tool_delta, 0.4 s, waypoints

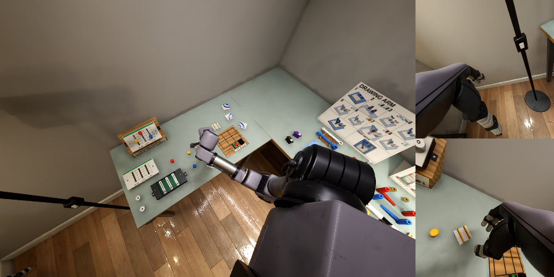R -26 770 398, 0 100 -1, -19 1 98, 43, tips 15 19 124, 23 79 126, 5 74 125, -11 40 67, -27 37 60. L -590 669 -205, 0 100 0, 86 0 -52, 96, tips 15 12 123, 26 -105 124, 5 -106 125, -16 -106 122, -40 -102 103. Base. Camera 882, 0 88 47, 100 0 0

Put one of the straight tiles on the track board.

R523525550499500548472t500515500i498482500m500488500r500499501l500500500 L500500500500500500500 B500500500
